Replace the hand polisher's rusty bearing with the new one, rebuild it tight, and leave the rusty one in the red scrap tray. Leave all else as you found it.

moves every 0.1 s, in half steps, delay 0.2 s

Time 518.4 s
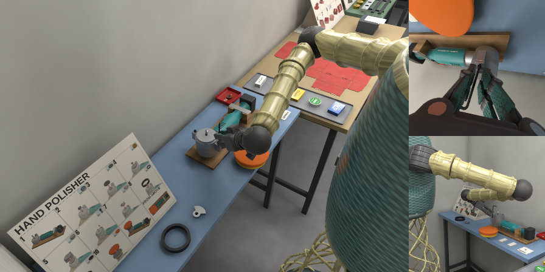C545 R509697447459563566415500447016e595639508

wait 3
R502498492
R507498485
R513498477
R515496473500502500500
R514492475497506501500
R512486481493510502500e496518492
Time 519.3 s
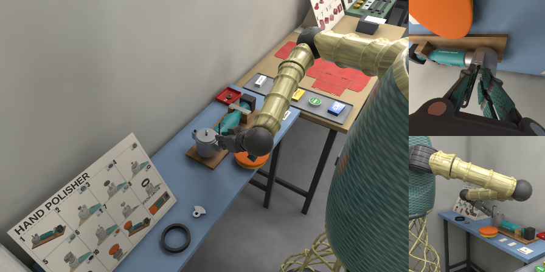C545 R510697444459563566415500447016e593639508

R507478490487518502500e502514494
R503472499482526503500e494496498
R497468501480528504500e484476503
R498466499480528504500e483468507
R500464500480528502500e486464506
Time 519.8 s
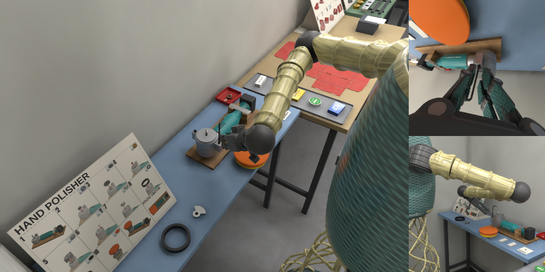C545 R513692440466568565409494459016e592641506

R499462502480530502500e489460509
R499466502478530504500e493460510
R499466502478528504500e496458511
R499466502480528504500e499456510
R497466501480530504500e500454508
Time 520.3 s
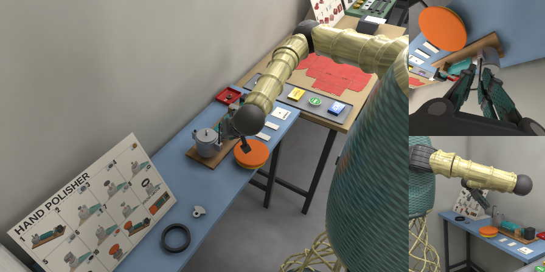C545 R513683440480579558402485487016e588632508

R497468501479530502500e503452509
R499470502479528502500e508452513
R498476508480528504500e515454513
R498486512480528504504e523458513
R497492516478528504500e529458513
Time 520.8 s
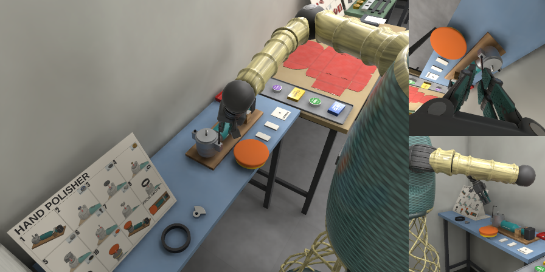C545 R512674441492589545403482517016e589619511

R499500516478528504500e532466512
R496500520480530504500e536484513
R497502518480528504500
R496502520478528504500
R498502520478528504500
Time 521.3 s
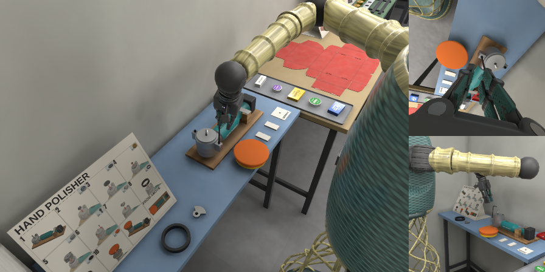C545 R512672444498595531411484543020e596610515

R498502518480528504503
R498502518480528504500
R496502520480528504496
R494502519480528504497e541518504
R496504520480528504500
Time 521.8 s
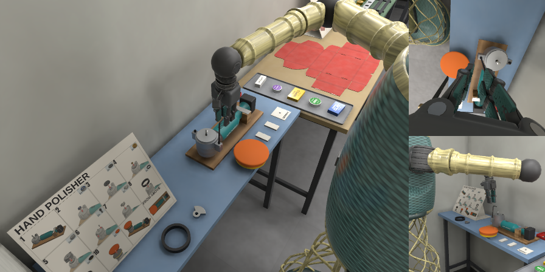C545 R511673450500600510428493569023e607613517

R497504518480528504500
R498510512487518502500
R498514506495508503500
R498514499
R499510497
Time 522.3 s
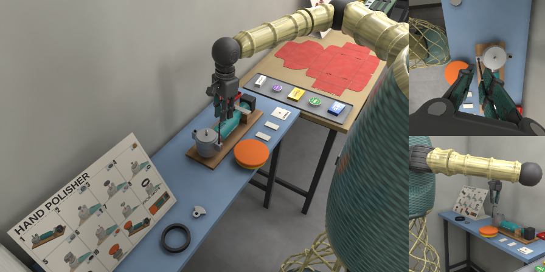C545 R510674455498600493446505584020e616616518

R499506497500500500500
hold
hold
hold
hold
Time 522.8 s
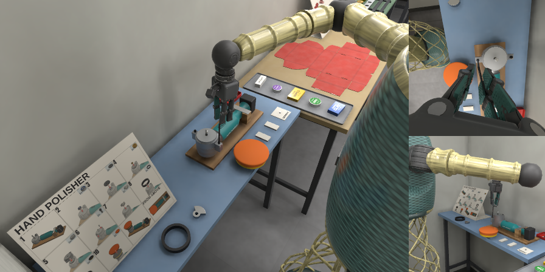C545 R510677455497600492448505585020e617617518

R500500500500492500500
R498500499500484500500
R496502499502476501500
R494502500502470501500e490502499
R494502500502466501500e492506498
R496502501502466501503
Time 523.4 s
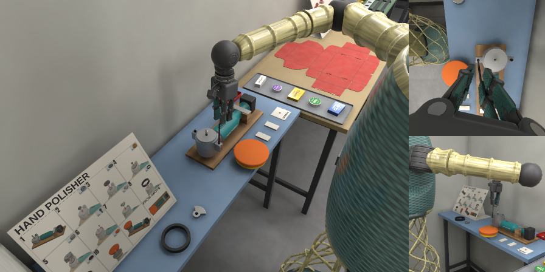C545 R509677455497600492439504579020e616617518

R496504501504466501503
R496506499504468501503
R496504499502472501503
R496508499502476501497
R498514499
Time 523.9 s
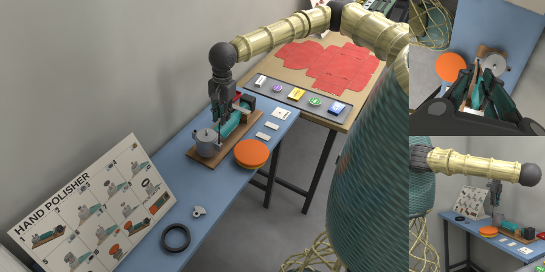C545 R508678456499600494417502556021e614617517

R500518500500496500500
R500516500
R501512498e503512499
R499506497
hold
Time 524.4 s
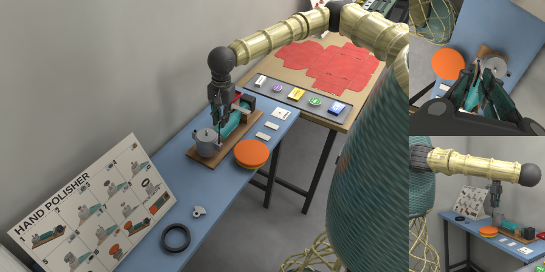C545 R508682456499600495411502546018e613618517

hold
R501500498500500500482
hold
hold
hold
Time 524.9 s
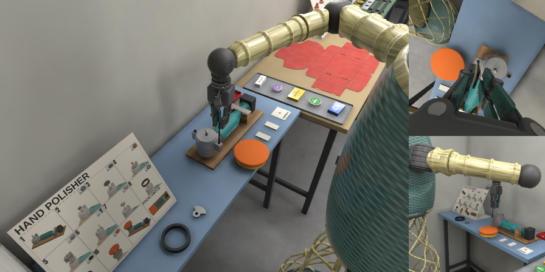C545 R508683455499600495411502547015e613619517

hold
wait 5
R501498496503514499500
R504498495503532499500
R504500493503550497500
R504500493503562497500e496510499
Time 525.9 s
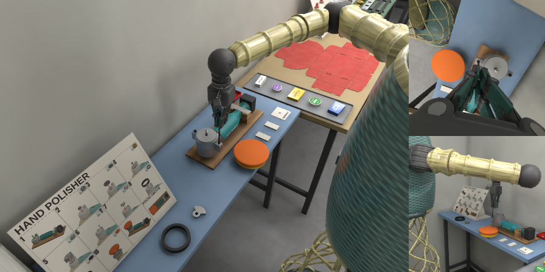C545 R508683455499600496415502553004e613619517

R503500490503568497500e494514498
R502500488503570499500e492512498
R500500487503570499500e490508497
R500502485503568499500e492510498
R500502487502568501500e495512496
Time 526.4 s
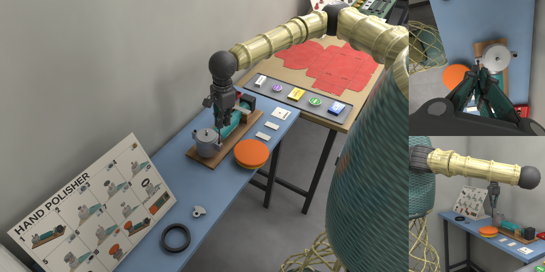C545 R509683453500600499460501592004e612621517

R500502487501570503500e499514497
R499502489499570502500e499512497
R497502491499570502500e497512497
R495502490500570500500e497514497
R495502490500570500500e495514496
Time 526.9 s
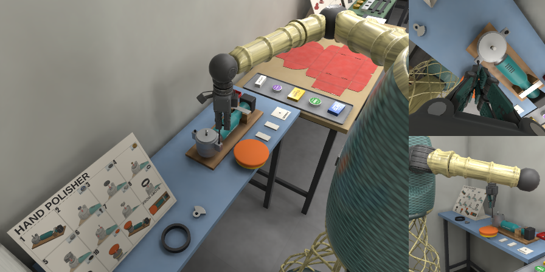C545 R509683450500600500524500597004e610623516

R494502492499570502500e497514497
R494502494499570502500e495514496
R492502493500570500500e493514496
R491502495500570500500e491514495
R491502495500570500500e493514496
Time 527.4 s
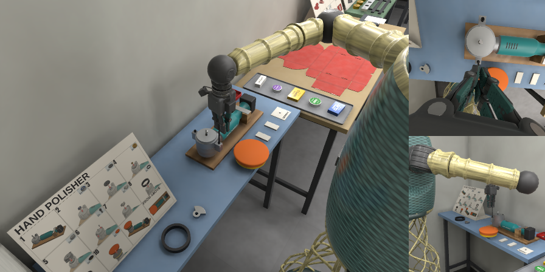C545 R508683448500600500578500562004e608627515

R490502497500570500500e493514496
R490502499500570500500e494512494
R489502501500570500500e495514494
R491502501500570500500e495514496
R491502501502566501500e497514497
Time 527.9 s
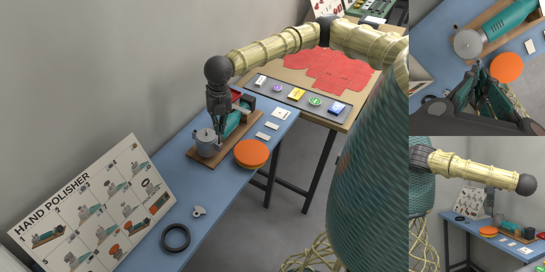C545 R506683447501600499600499501004e606630513

R493502502502554501500e497510497
R495500503500540500500e499506497
R497500501500522500500
hold
hold
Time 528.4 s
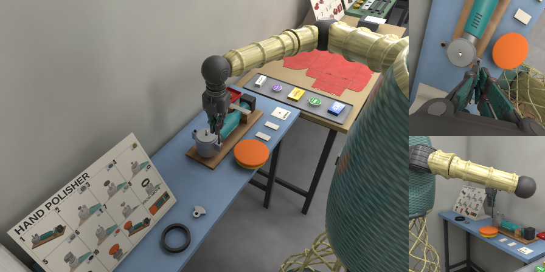C545 R504683448500600499588499453004e605633513

R501498498
R501494498
R500488500
R501486498500496500500
R503488497500478500500
R505492497500454500500
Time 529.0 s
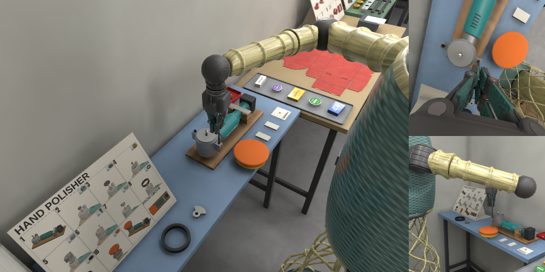C545 R504682448500600500588500453004e605633513

R509496499500428500500e507488504
R511498497500408500500e509490505
R513498500500400500500e511486505
R512498502500398500500e512482508
R511498504500396500500e512480508
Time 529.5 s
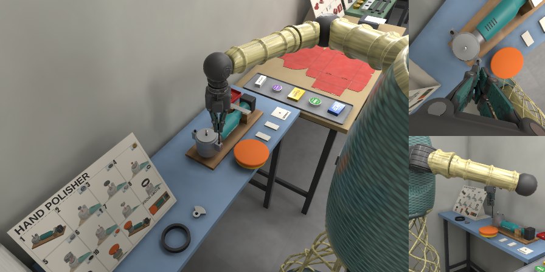C545 R506680447500600500600500502004e606629514

R510498507500396500500e513482506
R508498509498398499500e513482506
R506498508498398499500e511484505
R505500510499398502500e511486504
R503500509499400502500e509482505
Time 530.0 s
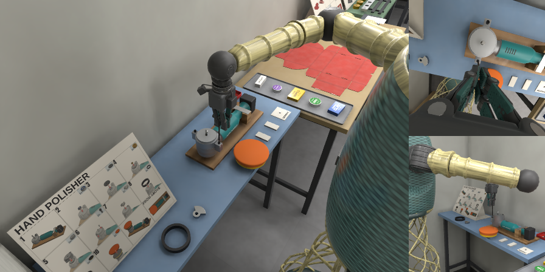C545 R509680449500600500556500583004e609624515

R501500511500402500500e505484504
R498498512500402500500e503488503
R496500511500402500500e501488503
R493500508500402500500e499488502
R491496510500402500500e496486501
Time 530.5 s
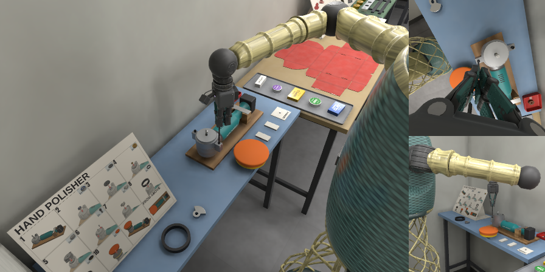C545 R509680452500600499466501594004e611620516

R489500507500400500500e496488501
R490502505499398502500e494490500
R489498503499396502500e491486501
R487498500502396501500e487490500
R486498498502398501500e486492498
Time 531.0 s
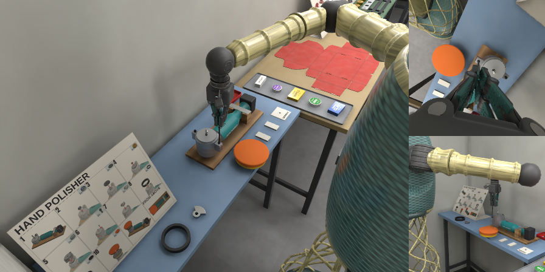C545 R507680454500600499404500529004e610617517

R487502494500398500500e486490498
R490502493500396500500e485490500
R490500491500396500500e485490500
R493500489500396500500e486492498
R493502487500394500500e488490498
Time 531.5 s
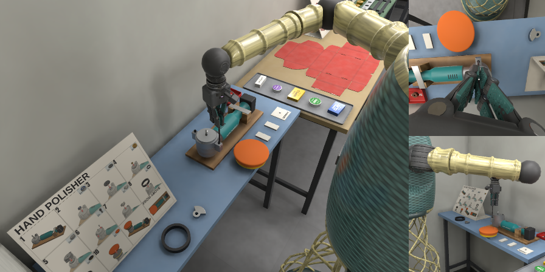C545 R504680454500600500422500437004e606614516

R495504488500406500500e490494499
R497502491500428500500e494496500
R500502494500456500500
R501502498500482500500
hold
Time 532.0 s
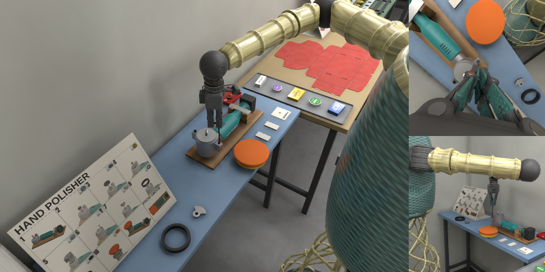C545 R502681451500600500498500400004e603613516

hold
R499498497
hold
R496500499
R496502499
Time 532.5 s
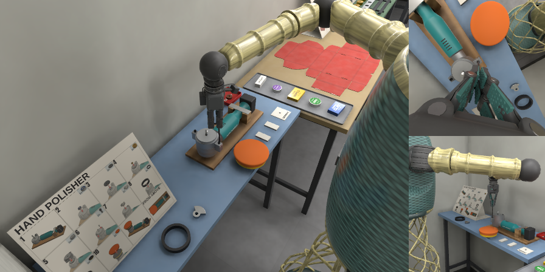C545 R502681451500600500506500400004e603612516

R499504497
hold
hold
hold
R498502499
R499504497
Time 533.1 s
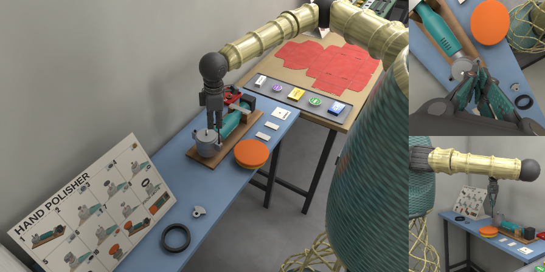C545 R502682451500600500506500400004e602613516

R499506497
R498506499
R500506500
hold
hold
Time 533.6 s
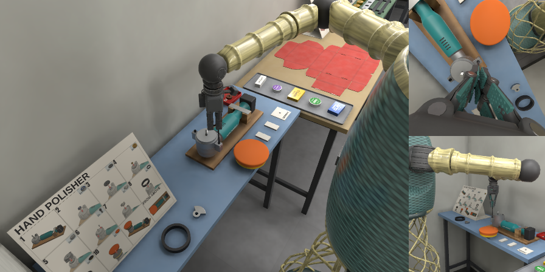C545 R502683450501600500506500400004e602613516

R499502502500518500500
R501502504500538500500
R502502507500562500500e510510501
R504502508500580500500e514516502
R506502508500586500500e514512502
R508502507500588500500e514510502
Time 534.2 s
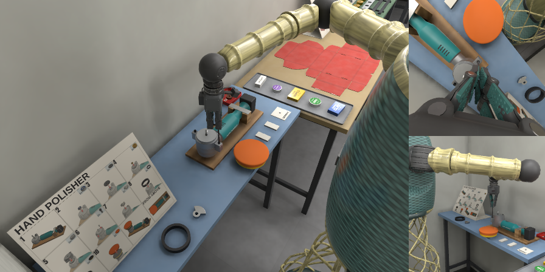C545 R502683451500600500479500402004e603614516

R508502507500588500500e515510500
R510502507498588499500e515512500
R511502505499588497500e514510502
R511502504501588498500e512512502
R513502500501588498500e513512500
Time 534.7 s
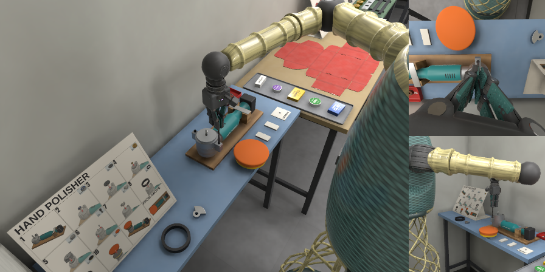C545 R504683454499600500415499448004e607616516

R513502498500588500500e513510500
R512502495500588500500e510510501
R512502495498588499500e509512499
R511502493498588499500e507514498
R509502492498588499500e505514497
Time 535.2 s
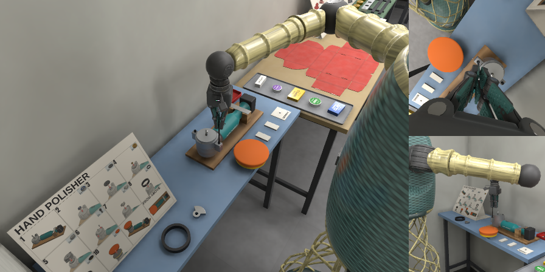C545 R507683454499600500402499520004e610619516

R507502490499586497500e503514499
R505502489499586497500e501514498
R504502489500588500500e499514497
R504502489500588500500e499514497
R502502488500588500500e497516497
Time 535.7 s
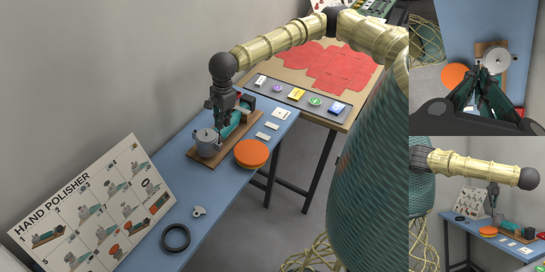C545 R509683453500600500448500585004e611623516

R499502489498588499500e495516494
R497502489499588497500e491516495
R495502490501588498500e489516495
R493502489500586500500e489518495
R490502491500586500500e489518495
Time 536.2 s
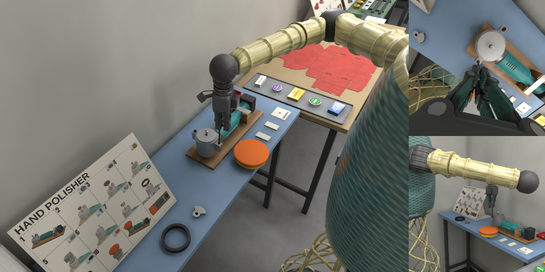C545 R509683450500600500535500594004e610626515

R490502493500588500500e490518493
R489502495500588500500e492518493
R489502496500588500500e492518493
R488502498500588500500e491518495
R487502500500588500500e492516493
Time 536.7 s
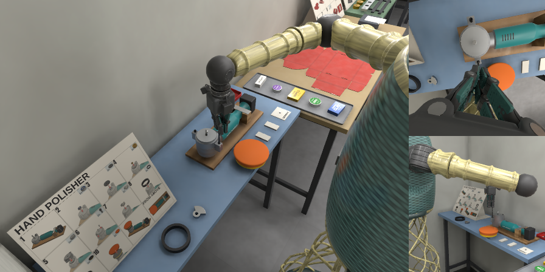C545 R507683448500600500589500546004e607631514

R489502501502584501500e494518494
R491502501502570501500e495514494
R493502502500550500500
R495500503500526500500
hold
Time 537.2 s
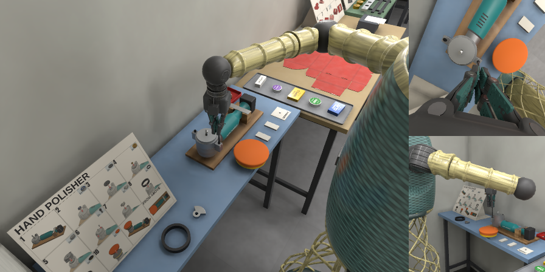C545 R504683447500600500593500463004e605635512

hold
hold
R501498498
R501494498
R501488498
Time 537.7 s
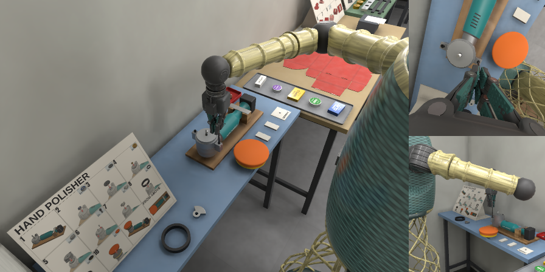C545 R504683448500600500588499453004e605636512

R501486498500498500500
R503490499500478500500
R505492497500454500500e503492503
R507496498500428500500e505490504
R511498497500408500500e508484507
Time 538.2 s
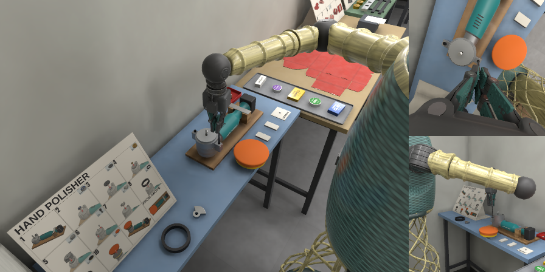C545 R504681448500600500593500463004e605634512

R513498500500400500500e510480507
R512500502498398499500e512482508
R511500504498396499500e513482506
R511500505500396500500e513482506
R508498507500398500500e512482508
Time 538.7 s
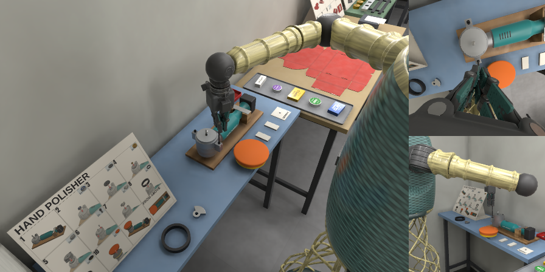C545 R507681448500600500588500548004e607630514

R508498509500398500500e510482507
R505498510500398500500e511482505
R503500511500400500500e509484505
R498500512500402500500e507484504
R498500512500402500500e505486504
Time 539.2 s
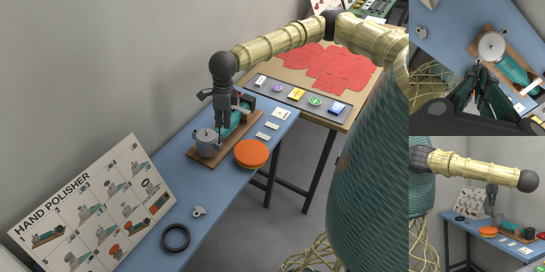C545 R509680450500600500511500599004e610625515

R496498511500402500500e503484503
R493500510500402500500e499490502
R489498509499402502500e497486503
R489500507500400500500e493486502
R488498505500398500500e491488501
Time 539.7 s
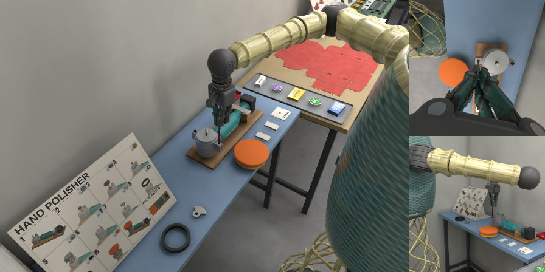C545 R508680453500600500428500569004e611621516

R487496502500396500500e487484500
R488500498500396500500e488490498
R486498498500398500500e486490498
R487500496500398500500e485490500
R488502492500396500500e485490500
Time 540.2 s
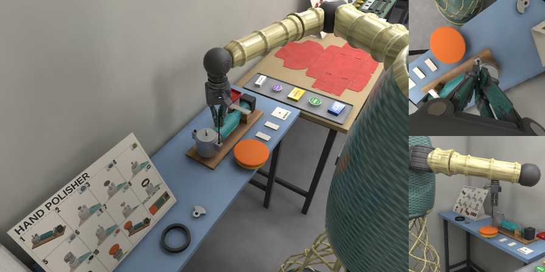C545 R505680454500600500402500481004e608618516

R488500490500396500500e485490500
R491500489499396502500e486490498
R493504487500394500500e486492498
R495502488500406500500e490492499
R499504491500428500500e494496500
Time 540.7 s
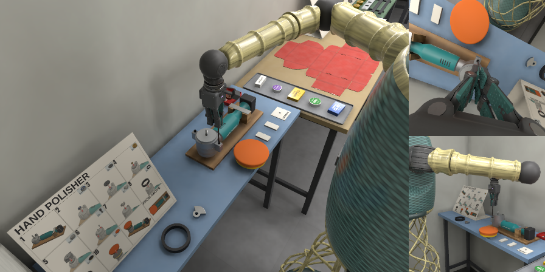C545 R502681452500600500460500408004e604615516

R500504494500456500500
R501500496500482500500
hold
R498500499
R498500499500500500500
